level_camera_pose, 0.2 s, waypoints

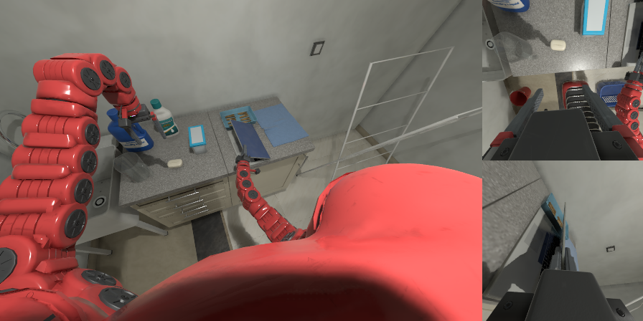R 19 732 571, 5 22 98, 48 -86 17, 5. L -346 472 413, 0 100 0, 95 0 33, 80. Camera 1706, 0 84 55, 100 0 0
R505683393505522598548414517005 L414618353500600500595500533080

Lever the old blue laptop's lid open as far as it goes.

R508679394502526596559422520003
